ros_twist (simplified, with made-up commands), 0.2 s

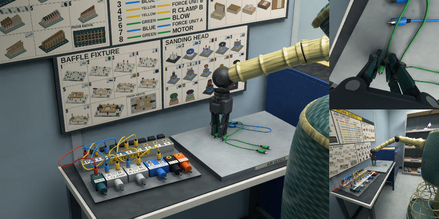R 830 -348 42, -1 7 -100, -98 -20 0, 21. Base. Camera -415 922 931, 72 -57 -41, -63 -78 -2

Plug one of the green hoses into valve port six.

twist: {linear: {x: 0.000, y: -0.003, z: -0.001}, angular: {x: -0.01, y: -0.03, z: 0.02}}
gripper: {position: 0.000}
cmd_vel: {linear: {x: 0.000, y: 0.000}, angular: {z: 0.00}}
